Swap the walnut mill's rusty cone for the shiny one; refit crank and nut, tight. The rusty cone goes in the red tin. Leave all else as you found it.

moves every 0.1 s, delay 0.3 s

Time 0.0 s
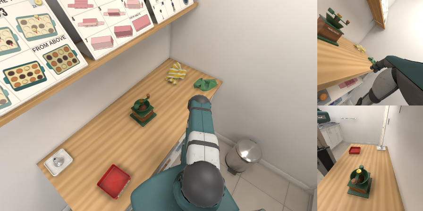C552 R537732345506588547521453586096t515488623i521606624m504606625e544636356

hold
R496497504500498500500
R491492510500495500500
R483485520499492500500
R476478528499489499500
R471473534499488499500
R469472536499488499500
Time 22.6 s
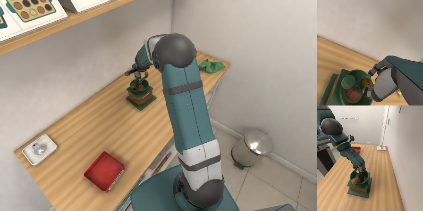C552 R470657423500600500465500594009t510529623i522563625m506544571e508555329

Rt497502500i503499500
Rt495499500i504501500
Rt495499500i505503500
Rt499497500i500505500
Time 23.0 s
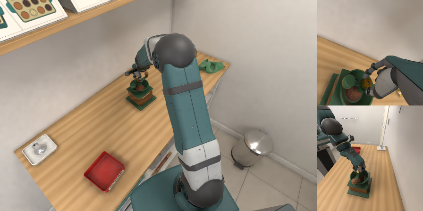C552 R470657423500600500465500594003t503534623i528559625m506544571e508555329

Rt507493500i493508500
Rt515491500i487508500
Rt517493500i485505500
Rt511500499i490499499
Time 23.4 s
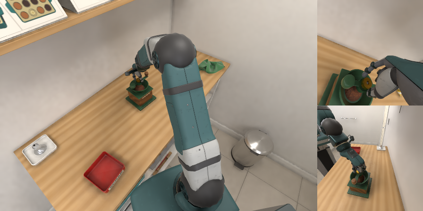C552 R470657423500600500465500594008t499531623i532563625m506544571e508555329

Rt505509498i496490498
Rt502517496i501482496
Rt501518495i502481495
Rt497516496i503482495
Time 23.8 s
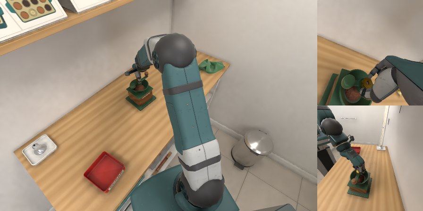C552 R470657423500600500465500594016t517525623i516568625m506544571e508555329

Rt497517495i504482494
Rt497517495
Rt497519495i504481494
Rt498520495i504481494
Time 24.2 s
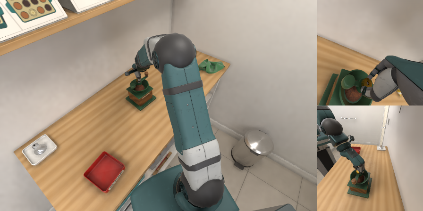C552 R470657423500600500465500594011t515528623i516565625m506544571e508555329

Rt499521495i503481494
Rt501521496i500480494
Rt503521496
Ri496482494
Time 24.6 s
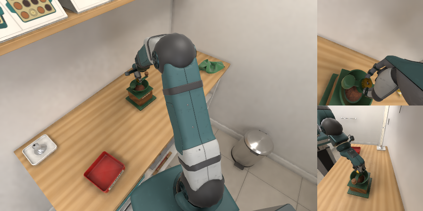C552 R470657423500600500465500594009t508530623i524563625m506544571e508555329

Rt496501500i504500500
Rt495498500i505503500
Rt498496500i503505500
Rt504493500i497507500
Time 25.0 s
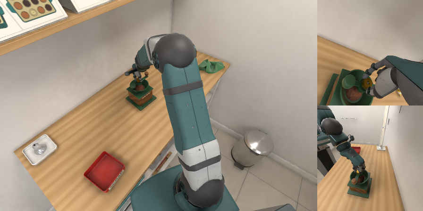C552 R470657423500600500465500594001t501535623i529558625m506544571e508555329

Rt512491500i489508500
Rt516492500i484507500
Rt514497500i487503500
Rt508505499i494494499
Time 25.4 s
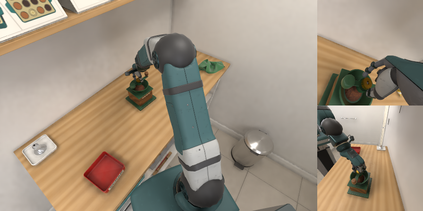C552 R470657423500600500465500594010t501529623i530564625m506544571e508555329

Rt503515497i500485497
Rt501519495i502481495
Rt497517495i503482495
hold
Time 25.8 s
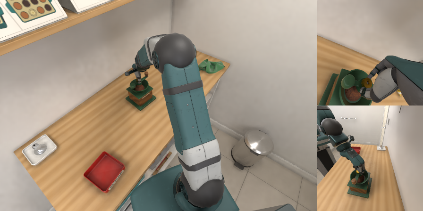C552 R470657423500600500465500594016t517525623i516568625m506544571e508555329

Rt497517495i504482494
Rt498518495i504481494
Rt498519495
Rt499520495i502481493
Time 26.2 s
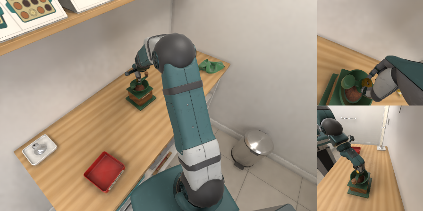C552 R470657423500600500465500594011t514528623i517565625m506544571e508555329

Rt501521496i500481494
Rt503521496i499481494
Ri496482494
Rt496502500i503499500
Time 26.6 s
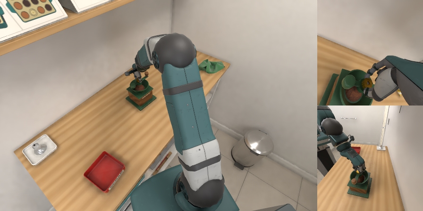C552 R470657423500600500465500594007t507531623i525562625m506544571e508555329

Rt495499500i504502500
Rt496498500i504503500
Rt501495500i499506500
Rt509492500i492508500
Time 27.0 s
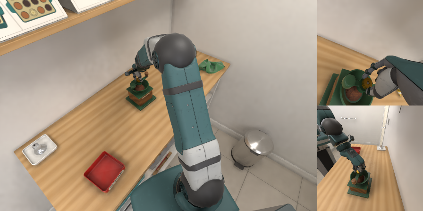C552 R470657423500600500465500594003t501533623i530559625m506544571e508555329

Rt515492500i485508500
Rt515494500i485505500
Rt510501499i491498499
Rt505511498i498488498
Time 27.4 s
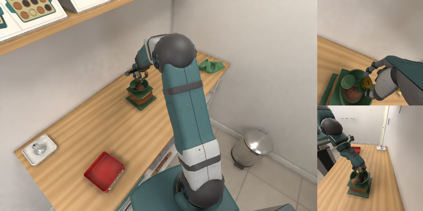C552 R470657423500600500465500594013t505527624i527566625m506544571e508555329

Rt502518496i502481496
Rt497517495i503481495
hold
Rt497517495i503482494
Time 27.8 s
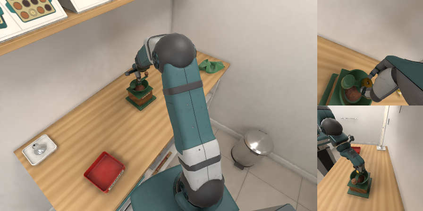C552 R470657423500600500465500594012t517528623i515566625m506544571e508555329

Rt498518495i504482494
Rt498519495i504481494
Rt499520495i503481494
Rt500521495i501480493
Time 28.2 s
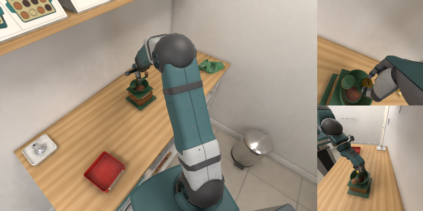C552 R470657423500600500465500594011t513529623i517565625m506544571e508555329

Rt502521496
Rt504521496i498481494
Rt496503500i503498500
Rt496500500i504501500
